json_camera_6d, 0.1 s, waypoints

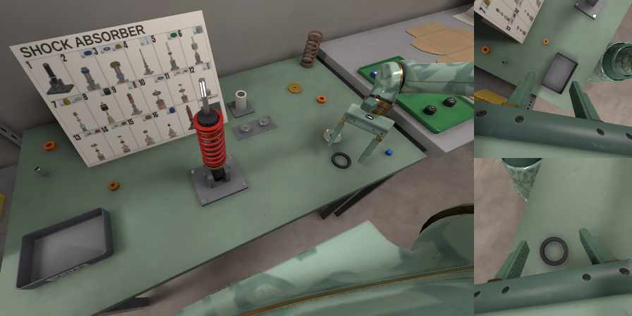R 313 -21 591, -35 83 43, -80 -50 33, 82. L -440 -12 222, 27 32 91, 64 65 -41, 56. Camera 544, 0 -55 -84
{"right": {"position": [0.313, -0.021, 0.591], "rotation": [-0.488, 0.227, -0.843, -0.799, -0.504, 0.327], "gripper": 0.082}, "left": {"position": [-0.440, -0.012, 0.222], "rotation": [0.720, -0.694, 0.032, 0.641, 0.646, -0.414], "gripper": 0.056}}

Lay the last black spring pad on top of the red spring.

{"right": {"position": [0.325, -0.015, 0.606], "rotation": [-0.486, 0.244, -0.839, -0.808, -0.492, 0.325], "gripper": 0.082}, "left": {"position": [-0.440, -0.011, 0.222], "rotation": [0.722, -0.691, 0.033, 0.639, 0.647, -0.415], "gripper": 0.056}}
